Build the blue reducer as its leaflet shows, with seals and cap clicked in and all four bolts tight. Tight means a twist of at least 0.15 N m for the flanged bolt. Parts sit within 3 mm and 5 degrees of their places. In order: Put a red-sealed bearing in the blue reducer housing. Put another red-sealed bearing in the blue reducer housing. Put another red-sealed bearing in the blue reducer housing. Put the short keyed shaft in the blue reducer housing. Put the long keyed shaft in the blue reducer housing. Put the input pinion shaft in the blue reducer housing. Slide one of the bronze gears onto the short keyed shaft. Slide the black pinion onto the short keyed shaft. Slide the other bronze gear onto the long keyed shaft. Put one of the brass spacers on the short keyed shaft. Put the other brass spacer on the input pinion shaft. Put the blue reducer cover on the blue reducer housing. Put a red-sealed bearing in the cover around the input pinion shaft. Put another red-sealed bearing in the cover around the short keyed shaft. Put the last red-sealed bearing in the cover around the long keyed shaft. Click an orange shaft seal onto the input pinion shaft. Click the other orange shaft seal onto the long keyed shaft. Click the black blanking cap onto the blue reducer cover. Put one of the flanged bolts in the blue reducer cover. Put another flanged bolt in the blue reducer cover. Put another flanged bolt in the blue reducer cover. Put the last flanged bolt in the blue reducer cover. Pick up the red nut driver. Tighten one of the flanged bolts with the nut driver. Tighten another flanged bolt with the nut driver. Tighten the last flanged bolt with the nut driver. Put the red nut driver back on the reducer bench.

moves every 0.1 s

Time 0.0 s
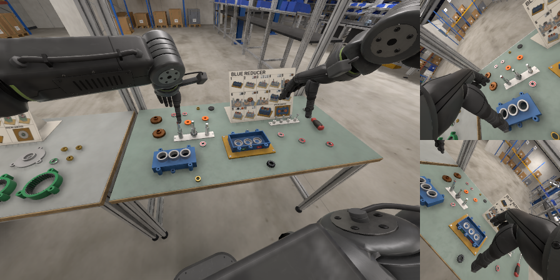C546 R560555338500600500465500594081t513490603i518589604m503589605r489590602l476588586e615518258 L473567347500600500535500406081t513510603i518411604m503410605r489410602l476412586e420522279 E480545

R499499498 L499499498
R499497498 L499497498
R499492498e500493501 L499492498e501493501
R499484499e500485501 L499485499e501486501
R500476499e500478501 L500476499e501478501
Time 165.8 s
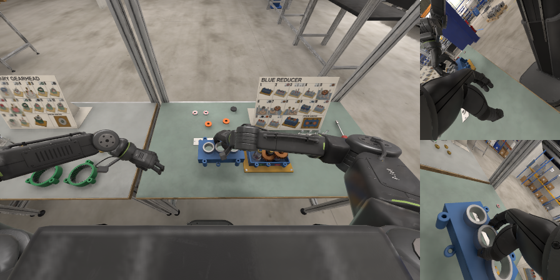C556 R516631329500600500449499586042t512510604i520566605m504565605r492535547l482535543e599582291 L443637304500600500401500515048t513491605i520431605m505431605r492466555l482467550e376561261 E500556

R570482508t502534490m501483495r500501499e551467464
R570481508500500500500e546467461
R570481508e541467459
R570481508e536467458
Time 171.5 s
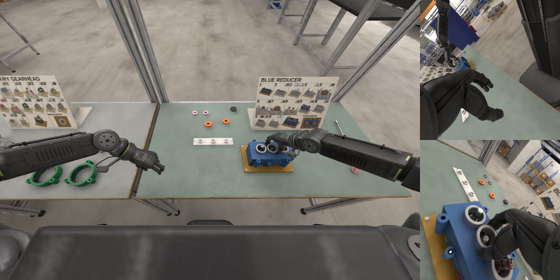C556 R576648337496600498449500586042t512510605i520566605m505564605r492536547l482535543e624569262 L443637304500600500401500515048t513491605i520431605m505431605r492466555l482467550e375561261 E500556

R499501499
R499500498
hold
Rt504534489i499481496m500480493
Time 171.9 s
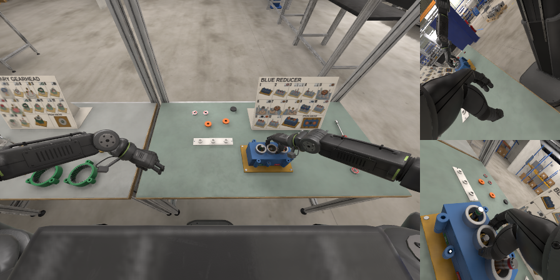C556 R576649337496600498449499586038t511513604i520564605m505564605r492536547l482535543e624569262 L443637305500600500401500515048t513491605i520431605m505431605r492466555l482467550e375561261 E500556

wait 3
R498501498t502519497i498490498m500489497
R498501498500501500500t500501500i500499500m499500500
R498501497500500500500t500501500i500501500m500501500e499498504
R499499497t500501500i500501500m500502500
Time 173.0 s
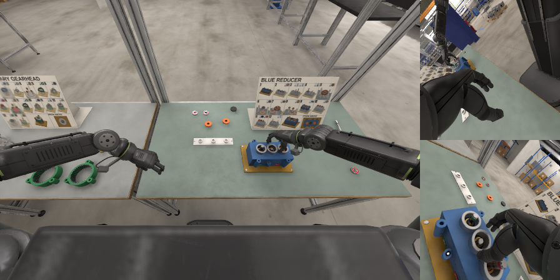C556 R576642337496600499450499586050t511507604i521569606m505569606r492536547l482535543e625566261 L443637305500600500401500515048t513491605i520431605m505431605r492466555l482467550e376561261 E500556

R517458486500499499500t501501500i499500500r500499504l500499503
R530468477500500498500m500499500r500499506l500499502
R538479471501500498500t500502500m500499499l500500501
R539488470501500498500r500499504
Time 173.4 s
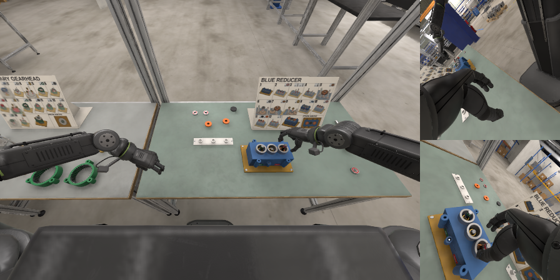C556 R586630330498600500449500586049t512508604i520570606m505570605r492534554l482533547e629559251 L443637305500600500401500515048t513491605i520431605m505431605r492466555l482467550e376561262 E500556

R532494475l501500501
R523497482500500499500l501500501
R514499490l500500501
Rl500500501
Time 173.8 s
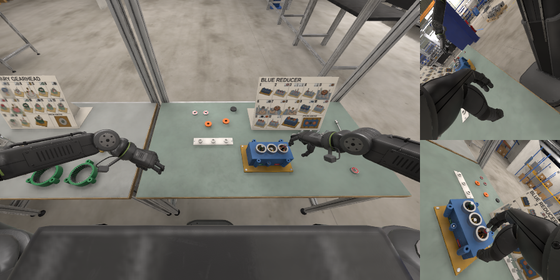C556 R593629325499600500449500586049t512508604i520570606m505570605r492533555l482533548e630555243 L443637305500600500401500515048t513491605i520431605m505431605r492466555l482467550e376561262 E500556

Rl500500501
Rl500500502
hold
hold
B503498498
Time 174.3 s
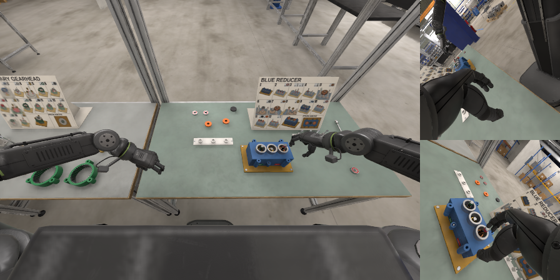C556 R594629325500600500449500586049t512508604i520570606m505570605r492533555l482533550e630555243 L443637305500600500401500515048t513491605i520431605m505431605r492466555l482467550e376561262 E500556

B511494493
R500500500 B522488486
B534481479
B543475474
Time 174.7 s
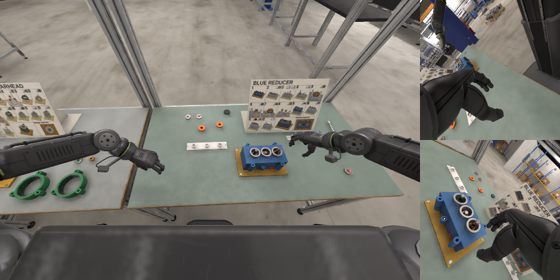C556 R594629326500600500449500586049t512508604i520570606m505570605r492533555l482533550e630555244 L444637306500600501401500515048t513491605i520431605m505431605r492466555l482467550e376561260 E500556

B549472470
B552470468
B552470467
B548472469
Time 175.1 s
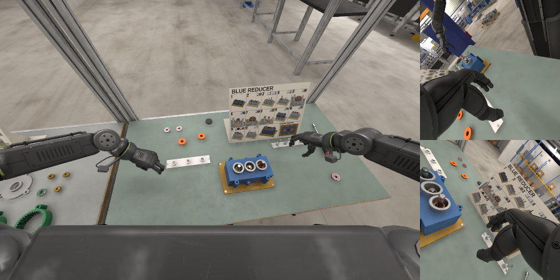C556 R593630325500600500449500586049t512508604i520570606m505570605r492533555l482533550e628555241 L443637304500600500401500515048t513491605i520431605m505431605r492466555l482467550e374561257 E500556

L499499496500500500500 B542476473
B533481479
B523487486
B511493493
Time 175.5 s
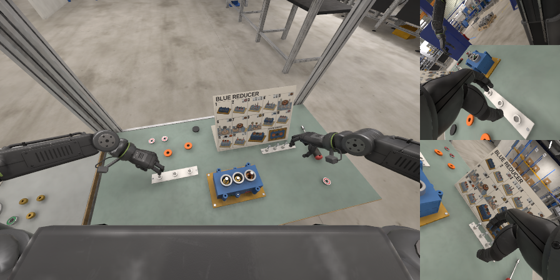C556 R593630324499600499449500586049t512508604i520570606m505570605r492533555l482533550e629554240 L442637304500600500401500515048t513491605i520431605m505431605r492466555l482467550e374561259 E500556

L497499496
hold
hold
hold
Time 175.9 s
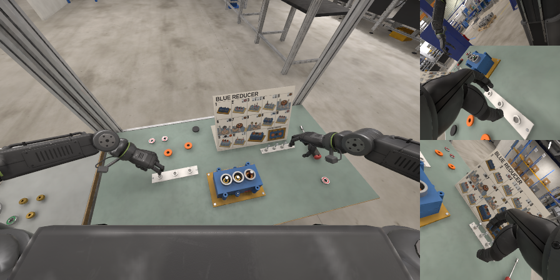C556 R594629325500600500449500586049t512508604i520570606m505570605r492533555l482533550e631554243 L443637305500600500401500515048t513491605i520431605m505431605r492466555l482467550e376561263 E500556

hold
hold
hold
hold
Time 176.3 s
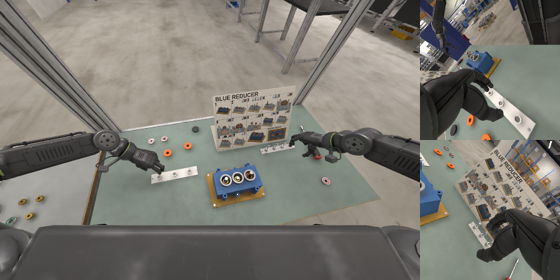C556 R593629325500600500449500586049t512508604i520570606m505570605r492533555l482533550e630555242 L443637304500600500401500515048t513491605i520431605m505431605r492466555l482467550e376561261 E500556

hold
hold
hold
L497502507500496500500
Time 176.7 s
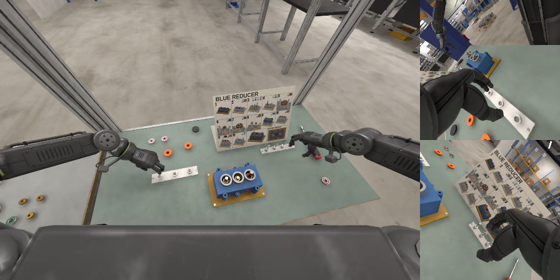C556 R593629325500600500449500586049t512508604i520570606m505570605r492533555l482533550e630555243 L443637305500600500401500515048t513491605i520431605m505431605r492466555l482467550e376561262 E500556

L493504513500491500500
L488506522500485500500
L485508529500480500500
L483509534500477500500
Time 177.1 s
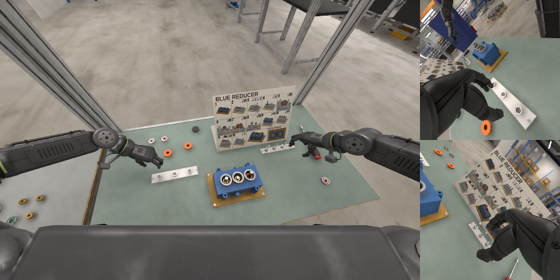C556 R593629325500600500449500586049t512508604i520570606m505570605r492533555l482533550e630555243 L439639312500600499400500498048t513491605i520431605m505431605r492466555l482467550e376562263 E500556

L483509537501476500500
L483509537501476500500
L483509537501476500500
L482510537501476500500
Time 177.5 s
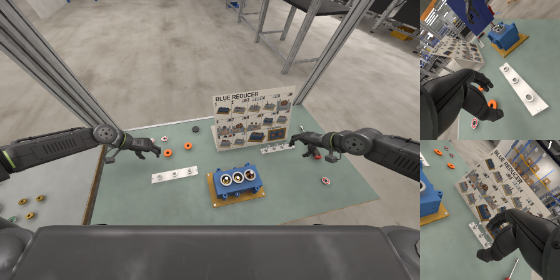C556 R593629325500600500449500586049t512508604i520570606m505570605r492533555l482533550e630555242 L434642325501600499404500472048t513491605i520431605m505431605r492466555l482467550e377563265 E500556

L482510537501476501500
L482510537501476501500e506502513
L482509537501475501500e507502515
L482509537501475500500e508502517
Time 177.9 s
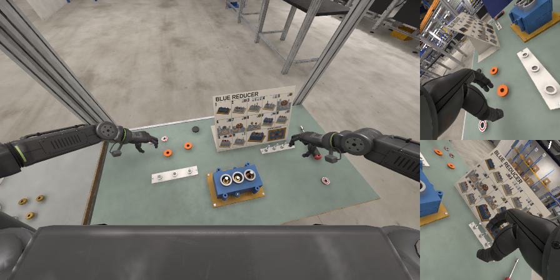C556 R593629325500600500449500586049t512508604i520570606m505570605r492533555l482533550e630555242 L428646337500600499415500447048t513491605i520431605m505431605r492466555l482467550e379564269 E500556

L482509537501475500500
L483510537501476500500
L483510537501476501500
L483510537501476501500
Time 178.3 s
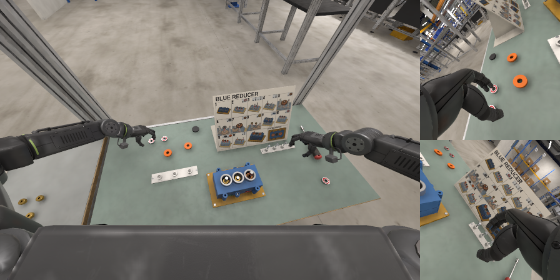C556 R593629325500600500449500586049t512508604i520570606m505570605r492533555l482533550e630554242 L423649349500600499433500426048t513491605i520431605m505431605r492466555l482467550e382565275 E500556

L483511537501476501500
L483514535501476500500
L484517533501476500500
L487520527501478500500e521503526
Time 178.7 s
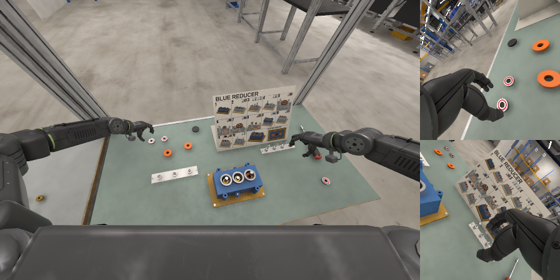C556 R593629325500600500449500586049t512508604i520570606m505570605r492533555l482533550e630554242 L418653359501600499452500412048t513491605i520431605m505431605r492466555l482467550e387567282 E500556

L490521520501481501500e520503524
L494519512501487501500e517504519
L497516505
L499510501
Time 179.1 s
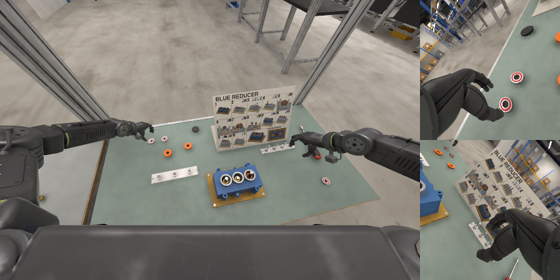C556 R593629325500600500449500586049t512508604i520570606m505570605r492533555l482533550e630554242 L415661365500600500468500405048t513491605i520431605m505431605r492466555l482467550e392569288 E500556

L499506499
L499502499500499500500
hold
hold
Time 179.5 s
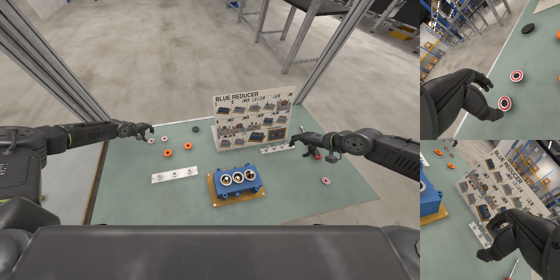C556 R593629325500600500449500586049t512508604i520570606m505570605r492533555l482533550e630554242 L415662365500600500469500405048t513491605i520431605m505431605r492466555l482467550e393570288 E500556

hold
L501507497
L502515495
L501522495
L500524497501500501500
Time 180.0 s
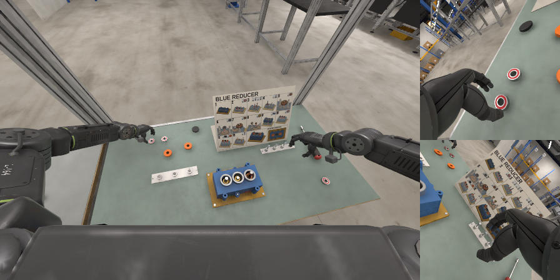C556 R593629325500600500449500586049t512508604i520570606m505570605r492533555l482533550e630554242 L416666364500600500469500405048t513491605i520431605m505431605r492466555l482467550e394572289 E500556

L500521498
L500516498
L500509499
hold
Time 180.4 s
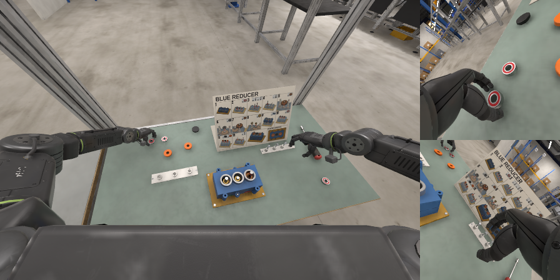C556 R593629325500600500449500586049t512508604i520570606m505570605r492533555l482533550e630554242 L416672364500600500469500405048t513491605i520431605m505431605r492466555l482467550e397577289 E500556

hold
hold
hold
hold
Le499507495
